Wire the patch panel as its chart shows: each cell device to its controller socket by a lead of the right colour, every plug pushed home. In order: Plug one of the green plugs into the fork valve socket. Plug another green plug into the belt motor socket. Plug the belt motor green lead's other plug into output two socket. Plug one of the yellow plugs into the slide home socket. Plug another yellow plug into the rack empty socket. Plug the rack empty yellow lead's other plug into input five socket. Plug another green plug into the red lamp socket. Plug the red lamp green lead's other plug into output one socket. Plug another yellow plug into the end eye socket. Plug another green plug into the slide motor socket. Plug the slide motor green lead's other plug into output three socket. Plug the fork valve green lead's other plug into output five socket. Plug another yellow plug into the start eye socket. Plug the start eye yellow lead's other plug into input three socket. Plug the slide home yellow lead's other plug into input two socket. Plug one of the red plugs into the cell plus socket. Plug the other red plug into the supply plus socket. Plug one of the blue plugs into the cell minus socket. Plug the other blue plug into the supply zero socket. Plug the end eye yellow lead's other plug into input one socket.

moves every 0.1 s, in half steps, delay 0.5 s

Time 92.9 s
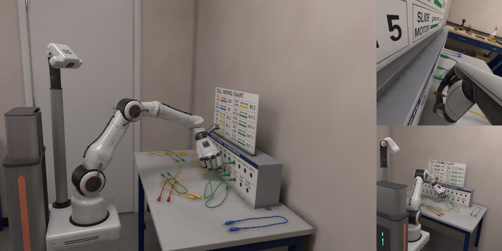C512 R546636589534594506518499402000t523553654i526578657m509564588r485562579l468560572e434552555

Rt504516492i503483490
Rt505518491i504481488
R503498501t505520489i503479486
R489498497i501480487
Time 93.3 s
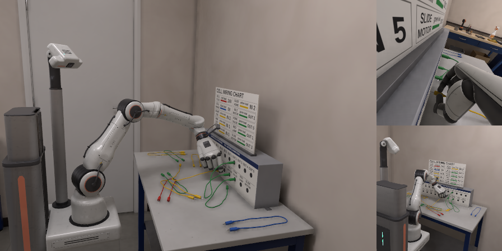C512 R547636590534594506518500402000t521553654i526578657m509564588r485562579l468560572e435553556

R477498492
R480498493502500495500
R488498495502498490500t504517492i503484490
R491500496505496484500t503512494i501488493m500500498r500501498l501500499
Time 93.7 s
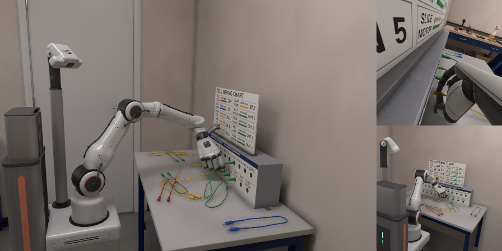C512 R547636590534594506518500402000t521553654i527578657m509564588r485562579l468560572e435553556

R488500495507496476500t503509496i502491495m500500499
R486502494507496471500t503510495i502490494r500500499l501500500
R484502495509494470500t504512494i503487492m500500501r500499501
R486502494509494470500t503515493i503486491
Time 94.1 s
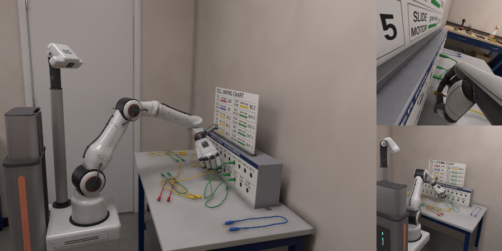C512 R544636589537593507519500402000t521553654i527578657m509564588r485562579l468560572e432550554

R487502493508496473500t503517492i503484490m500500501
R489502497504498482500t503515492i502486491
R494500497503498489500t503516492i502484490
R496500497t504518490i503482488
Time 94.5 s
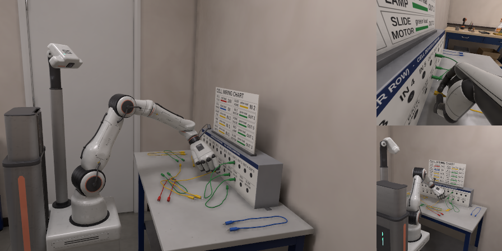C512 R543636589553584513522501403000t522553654i526578657m509564587r486562578l468560571e424545549

Rt504515493i503485491
R499498498500500500500t503510495i502489494m500500499r499501499l500500499
Rt503509495i502490494
Rl501500500
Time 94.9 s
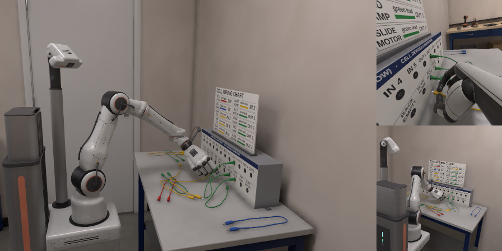C512 R541636588565573518526501403000t522553655i527578657m509564588r486561579l469560571e420543547

Rm500500501
Rr500500501l501500501
hold
hold
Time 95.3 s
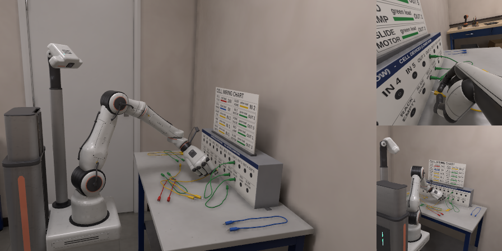C512 R541636588567572519526502404000t522553655i526578657m509564588r485562578l468560571e419543546

R502498499498502508500
R504496500494502519500
R507494501493502524500t502511495i502490494
R507494501494500523500t503513494i503488493
R507494501496500522500t502511495i502490494
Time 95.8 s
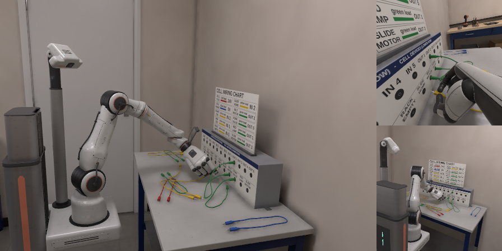C512 R541636588567572519526502404000t522553654i526578657m509564588r485562579l468560572e419543546

R507494501495500521500t502513494i502488493
R507494501494500519500t502509496i501491495r500500499
R506496499495500516500t503512494i502489493
R506496499497502515500t502509496i501491495
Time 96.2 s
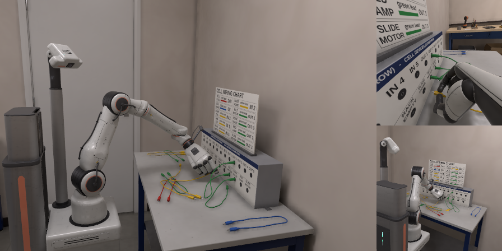C512 R542636588556581515525501403000t522553654i526578657m509564589r485562579l468560572e423544548

R504496500496502514500t503511495i502490494
R507496501t502509496
R510498502
R509498500i501491495
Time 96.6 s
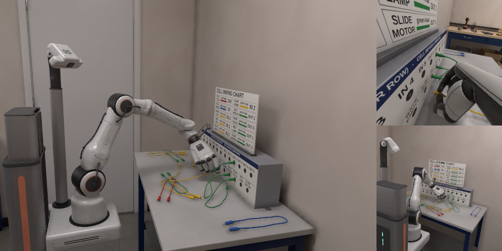C512 R543636589543590512524501403000t522553654i526578657m509564589r485562579l468560572e428547551

R507498501
R504498500
R504498500
R507498501
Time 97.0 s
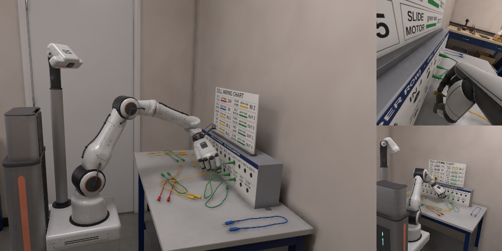C512 R544635589536593509523500403000t522553654i527578657m509564589r485562579l468560572e431549553

R507498501
R507498501
R504498500
hold
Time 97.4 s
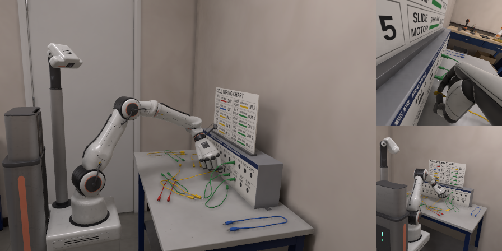C512 R546636589536593509523500403000t522553654i526578657m509564589r485562579l468560572e432550553

R502498499t503512494i503488493
Rt503514493i503487492
Rt504516492i503485490
Rt504518491i502483489
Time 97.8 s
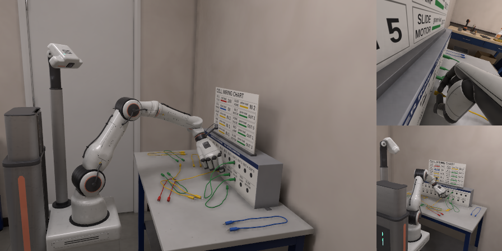C512 R547636590536593509523500403000t522553654i526578657m509564589r485562579l468560572e433551554

Rt504519490i502481488
Rt504520489i500480487
hold
R504498500500502500500i504480487
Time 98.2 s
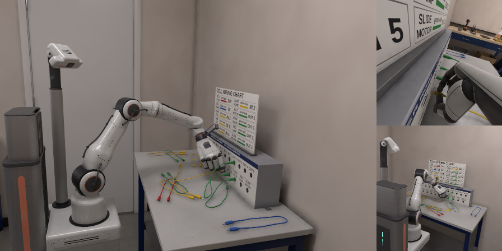C512 R548636590536593509523500403000t522553654i528578657m509564589r485562579l468560572e433551554

R510496502500506500500
R513496502500506500500
R511498503500504500500
R513496502
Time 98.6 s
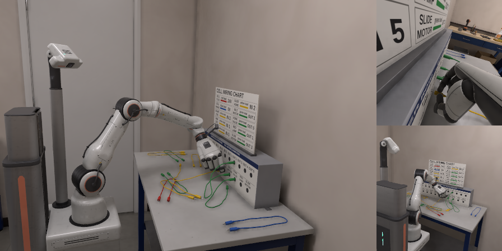C512 R548636590536593509523500403000t522554654i527578657m509564589r485562579l468560572e433551554

R514496501502502499500
R515496503
R511498503500500500500
hold
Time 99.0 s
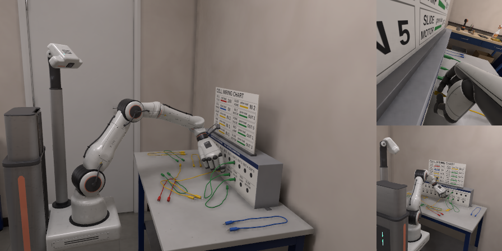C512 R549636591536593508520500402000t521554654i526578657m509564589r485562579l468560572e435552556

R508498502
hold
hold
R504498500t505513494i503486492
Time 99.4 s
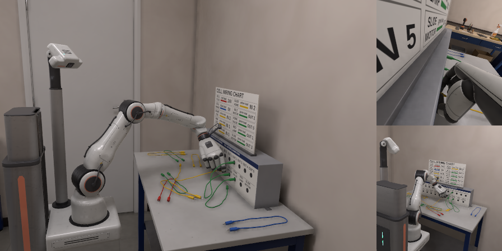C512 R550635591536593507519501402000t520554654i526578657m509564589r485562579l468560572e437554557

R502498499t501503499i500496499
R502498499t499499500i499501500
R499498498t500498500i499502500
R491500496498498501500t500498500i500502500
R483500493499496503500t501497500i500503500
R477500492501494502500t501493501i499508500m500499504r500499502l500499502
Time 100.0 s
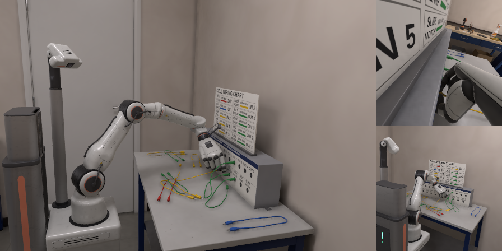C512 R550635591536593508519501402000t520554654i528578657m509564589r485562579l468560572e437554557

R474498489501492502500t503493500i499507499m500499508r501495505l501496504
R477498492499494503500t503497500i499504499m500499508r500498506l501498505
R485496492498496501500i499500500m499500509r500498510l501498508
R488498495t502502500i500499500m499499507r500499508
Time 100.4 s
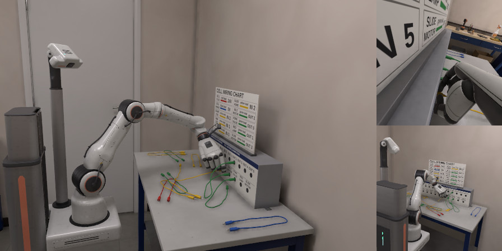C512 R549636591536593507520500402000t520551654i526581658m509564589r485562579l468560572e436553556

Rt501501500i500499500m500500503r500499507l500500504
R496498497m500500503r500500503l501500502
Rm500500503r500500502l501500502
hold
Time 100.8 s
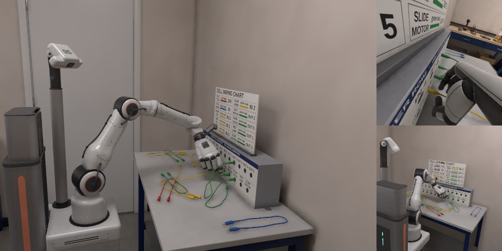C512 R544636589534594509525500403009t523545654i525588657m509563598r486558587l469557578e431549553

Rm500500502l501499502
R499496498t500499500i500501499m500500501
R499486498
R496472497i500501500
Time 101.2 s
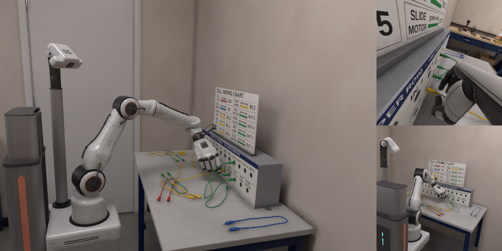C512 R543636589534594509525500403008t524546654i525587657m509562603r486557593l469556582e431549553

R491452496
R488434495
R486416491
R482408487
R471408475500506500500
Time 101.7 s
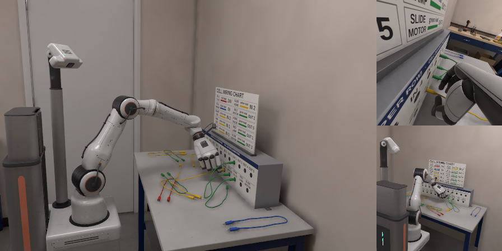C512 R543633589534594509525500403009t524546654i525588656m509562605r486557594l470555585e430548552

R462416463500514500500
R451442447502520499500
R439468433501524497500
R433484425499528498500
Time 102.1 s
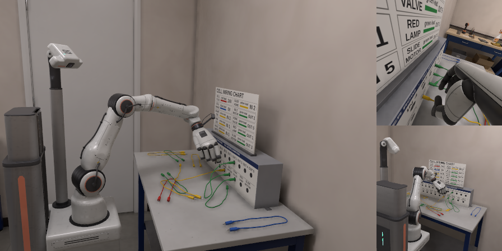C512 R540616587534593509525500403009t524546654i525589657m509562605r486557594l470555585e425545548

R432492423499532498500
R434502424497532499500
R434510424497534499500
R436528428497534499500
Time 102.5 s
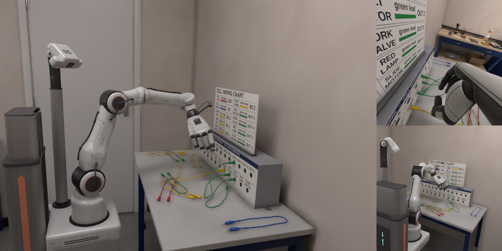C512 R530602576537593506512501401009t524545654i525589657m509562605r486557594l470555585e416541541

R441546432497534499500
R448564442497534499500
R458576452497532499500
R467586459498530501500
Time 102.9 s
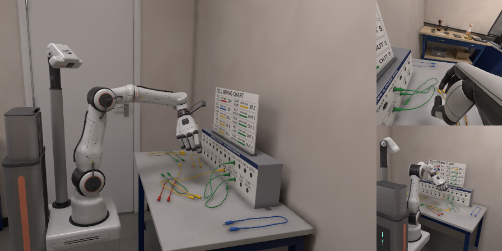C512 R515602559540592497489502401009t524545654i525589657m509562605r486557594l470555585e407538533

R471590463498526501500
R479578470498520501500
R487566475498514501500
R495544482498508501500
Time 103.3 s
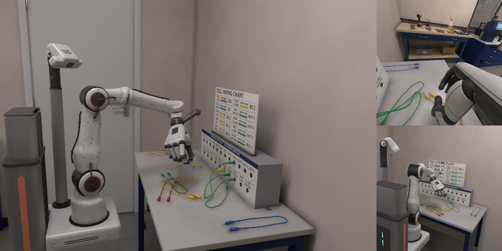C512 R504615546540591487465502406009t524545654i525589657m509562605r486557594l470555585e403537530

R502524490
R502512495501502502500
R500508496
hold
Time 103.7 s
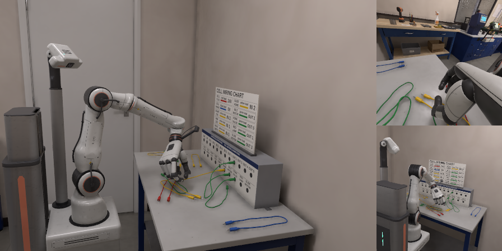C512 R500633539538590479451501413009t524545654i525589657m509562605r486557594l470555585e407538532

hold
hold
R509506495
R519514490
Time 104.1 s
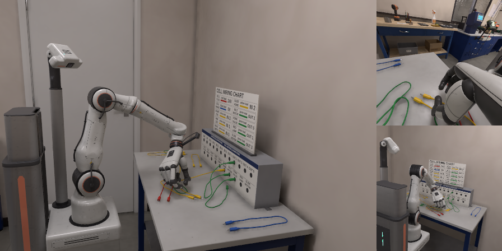C512 R500637538537590478449500414009t524545654i525589657m509562605r486557594l470555585e409538533

R529528482500498500500
R533536482
R526536486
R514530492
R504522495
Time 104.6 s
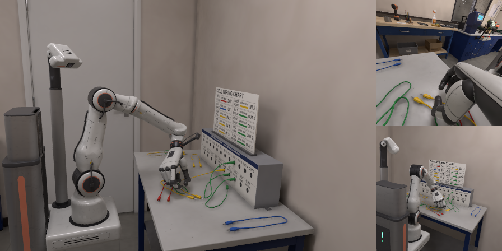C512 R501638537537591479449500414009t524545654i525589657m509562605r486557594l470555585e411539534

R501516497
R499508498
Rt500498502
hold
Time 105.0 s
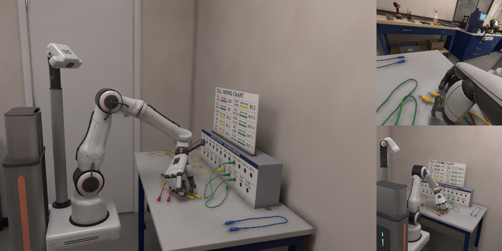C512 R508646534537591479450500414009t524545654i525589657m509562605r486557594l470555585e418540536

hold
Rt500501502i500497500
Rt499503501i500495500
Ri500495500
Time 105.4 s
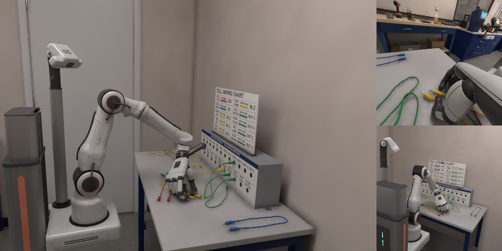C512 R508648534537590479450501413008t525546653i525589657m509562605r486557594l470555585e418540537

Rt500503501i501495500
Ri501495500
Rt500503500i501495500
Rt499503500i500495500
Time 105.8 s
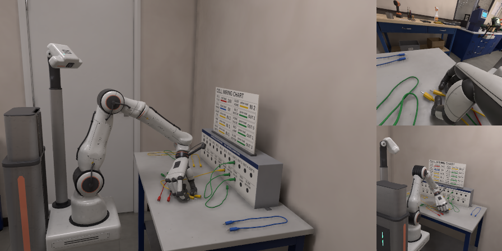C512 R508648534538590479450501413007t525547654i525587657m509562605r486557594l470555585e418540537

Rt499504500i500498500
Rt500507497i501493496m500500498r500500498l500501498
Rt501515493i503485491m500500495r500500496l500500496
Rt502521489i504479487r500500496l501500496
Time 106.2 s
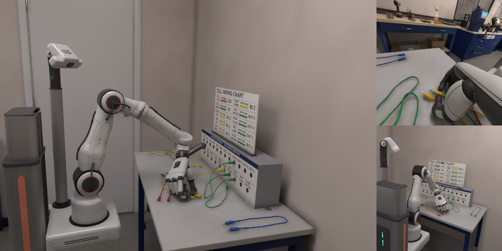C512 R508648534538590479450501413002t525549655i526582657m509562605r486557594l470555585e418540537

Rt502520490m500500495r500500496l501501496
Rm500500496r500500496l501501496
Rm500500496r500500496
Rt503521490m500500496r500501496l500501497
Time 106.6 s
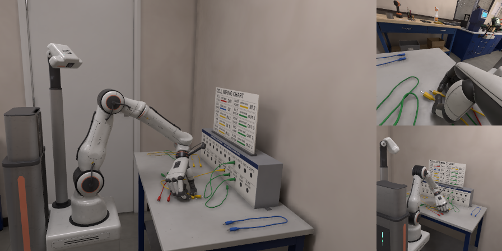C512 R508648534537590479450501413000t525551654i526579657m509562605r486557594l470555584e418540537

Rm500500496r500501496l500501497
R494500501m500500496r499501496l500501497
R490498503m500501496r499501497l500501497
R485494506
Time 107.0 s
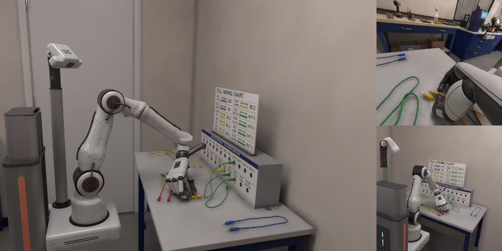C512 R508648534537590479450501413000t525552654i527577656m509562597r486557587l470556578e418540537

R481486508i504480488m500502498r500502498l500501499
R477470512
R474454516
R482428517499496498500t503521489r499502499
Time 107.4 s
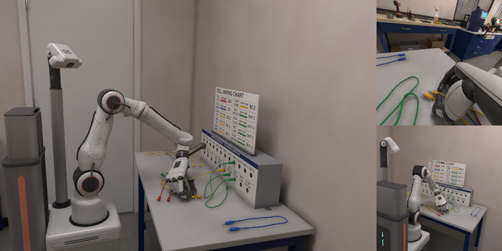C512 R508648534537590479450501413000t525552654i527577656m509562592r486558582l470558574e418540537

R494406519498492496500
R501398527498490496500
R504404537497488495500
R506404545494488489500
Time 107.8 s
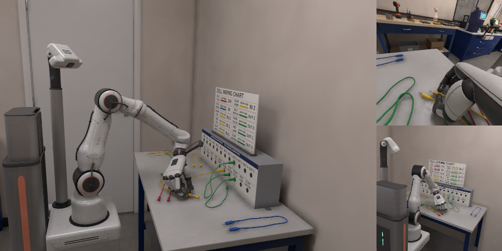C512 R503643536537590479450500413000t524552655i526577656m509564589r486560580l469559573e412539535

R505406547492490486500
R506406549493492483500
R505406547493496479500
R504406546491498475500
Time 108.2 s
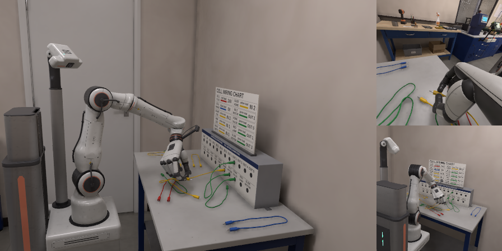C512 R502623542541589481456501410000t524552655i526577657m509564589r485561580l469559573e404537531

R504406546489498474500
R503404539488500473500
R502402533488502470500
R503404526487504468500
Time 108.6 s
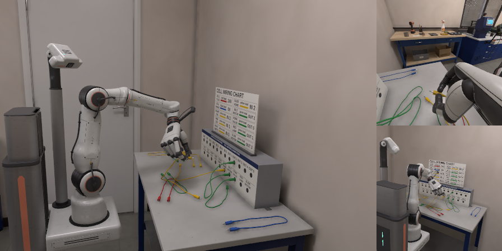C512 R503602552552583480463501407000t524552655i526577657m509564589r485561580l469559573e402537530

R501406520487504468500
R501404515487502468500
R499402512488502470500
R499404512488502473500
